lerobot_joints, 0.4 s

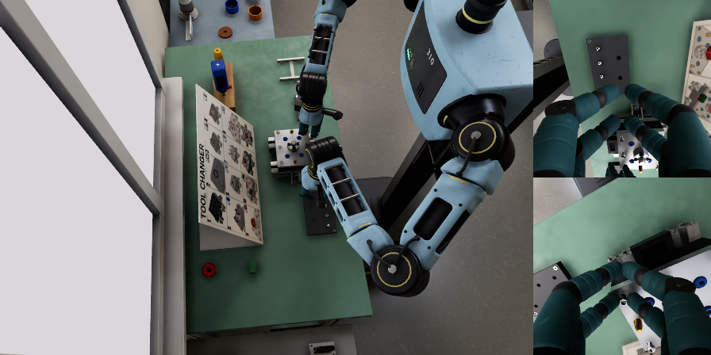R joints 38 40 -82 111 47 -78 6, 313 -104 935, -5 4 -100, 41 91 2, 0, tips 19 -6 131, 19 7 131, -19 12 131, -19 -10 131. L joints 56 50 -85 124 -121 85 71, 340 147 1034, 0 0 -100, 100 -7 0, 3, tips 19 10 131, 19 -10 131, -19 -9 131, -19 10 131. Torso joints 919. Base. Camera 482 577 2106, -1 -41 -91, -100 8 -2
{"right_j1.pos": 37.8, "right_j2.pos": 39.7, "right_j3.pos": -82.2, "right_j4.pos": 110.7, "right_j5.pos": 46.5, "right_j6.pos": -78.4, "right_j7.pos": 6.2, "right_grip.pos": 0, "right_thumb_x.pos": 18.7, "right_thumb_y.pos": -6.3, "right_thumb_z.pos": 130.9, "right_index_x.pos": 18.6, "right_index_y.pos": 6.6, "right_index_z.pos": 130.5, "right_middle_x.pos": -18.6, "right_middle_y.pos": 12.2, "right_middle_z.pos": 130.9, "right_ring_x.pos": -18.6, "right_ring_y.pos": -10.0, "right_ring_z.pos": 130.7, "left_j1.pos": 55.6, "left_j2.pos": 50.3, "left_j3.pos": -85.2, "left_j4.pos": 124.3, "left_j5.pos": -120.6, "left_j6.pos": 84.7, "left_j7.pos": 70.7, "left_grip.pos": 3, "left_thumb_x.pos": 18.6, "left_thumb_y.pos": 10.0, "left_thumb_z.pos": 131.1, "left_index_x.pos": 18.6, "left_index_y.pos": -9.6, "left_index_z.pos": 130.9, "left_middle_x.pos": -18.6, "left_middle_y.pos": -9.3, "left_middle_z.pos": 130.6, "left_ring_x.pos": -18.6, "left_ring_y.pos": 9.7, "left_ring_z.pos": 130.8, "t1.pos": 919.3, "forward.pos": 0.0, "left.pos": 0.0, "turn_left.pos": 0.0}

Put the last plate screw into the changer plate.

{"right_j1.pos": 37.8, "right_j2.pos": 39.8, "right_j3.pos": -82.2, "right_j4.pos": 110.6, "right_j5.pos": 46.5, "right_j6.pos": -78.3, "right_j7.pos": 6.2, "right_grip.pos": 12, "right_thumb_x.pos": 18.7, "right_thumb_y.pos": -16.3, "right_thumb_z.pos": 130.8, "right_index_x.pos": 18.6, "right_index_y.pos": 15.8, "right_index_z.pos": 130.6, "right_middle_x.pos": -18.6, "right_middle_y.pos": 16.1, "right_middle_z.pos": 130.8, "right_ring_x.pos": -18.6, "right_ring_y.pos": -16.1, "right_ring_z.pos": 130.8, "left_j1.pos": 55.6, "left_j2.pos": 50.3, "left_j3.pos": -85.2, "left_j4.pos": 124.3, "left_j5.pos": -120.6, "left_j6.pos": 84.7, "left_j7.pos": 70.7, "left_grip.pos": 3, "left_thumb_x.pos": 18.6, "left_thumb_y.pos": 9.6, "left_thumb_z.pos": 130.3, "left_index_x.pos": 18.6, "left_index_y.pos": -9.0, "left_index_z.pos": 131.0, "left_middle_x.pos": -18.6, "left_middle_y.pos": -9.4, "left_middle_z.pos": 130.6, "left_ring_x.pos": -18.6, "left_ring_y.pos": 9.6, "left_ring_z.pos": 130.8, "t1.pos": 919.3, "forward.pos": 0.0, "left.pos": -0.1, "turn_left.pos": 0.0}
